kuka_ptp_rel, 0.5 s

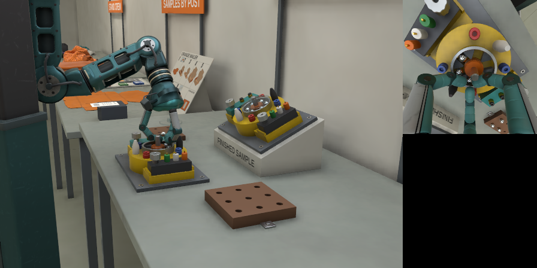R joints 42 -10 123 -38 -97 -118, 222 -219 68, 0 0 -100, 41 91 0, 12, tips 0 -16 136, 12 7 136, -12 7 136. Torso joints 796. Base. Camera -704 -847 400, 84 47 -27, 49 -87 0

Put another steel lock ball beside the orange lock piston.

PTP_REL {A1 -6.01, A2 2.04, A3 3.86, A4 -1.80, A5 -6.51, A6 -1.18}
GRIP(27.2)
SET_thumb({thumb_x 0.0, thumb_y -5.2, thumb_z 0.0})
SET_index({index_x 5.6, index_y 3.3, index_z -0.1})
SET_middle({middle_x -5.8, middle_y 3.4, middle_z -0.1})
